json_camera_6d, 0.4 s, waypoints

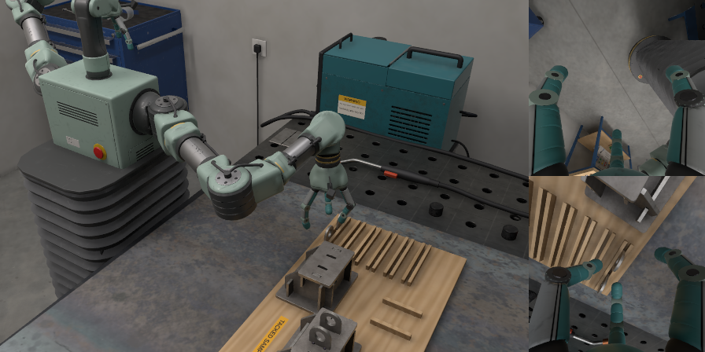R 164 98 1338, 9 87 48, -84 -19 50, 66, tips 0 -32 147, 58 33 147, -21 12 147. L -515 -455 1798, 0 84 54, 85 28 -44, 142, tips 0 82 147, 71 -41 147, -71 -41 147. Base. Camera 911, 0 -84 -54
{"right": {"position": [0.164, 0.098, 1.338], "rotation": [-0.529, 0.451, -0.719, -0.844, -0.193, 0.500], "gripper": 0.066, "thumb": [0.000, -0.032, 0.147], "index": [0.058, 0.033, 0.147], "middle": [-0.021, 0.012, 0.147]}, "left": {"position": [-0.515, -0.455, 1.798], "rotation": [0.525, -0.455, 0.719, 0.851, 0.282, -0.443], "gripper": 0.142, "thumb": [0.000, 0.082, 0.147], "index": [0.071, -0.041, 0.147], "middle": [-0.071, -0.041, 0.147]}, "base": [0.000, 0.000, 0.000]}

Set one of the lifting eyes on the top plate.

{"right": {"position": [0.162, 0.105, 1.351], "rotation": [-0.528, 0.454, -0.717, -0.845, -0.195, 0.499], "gripper": 0.051, "thumb": [0.000, -0.023, 0.147], "index": [0.055, 0.032, 0.147], "middle": [-0.018, 0.011, 0.147]}, "left": {"position": [-0.515, -0.455, 1.798], "rotation": [0.525, -0.455, 0.719, 0.851, 0.281, -0.444], "gripper": 0.142, "thumb": [0.000, 0.082, 0.147], "index": [0.071, -0.041, 0.147], "middle": [-0.071, -0.041, 0.147]}, "base": [0.000, 0.000, 0.000]}
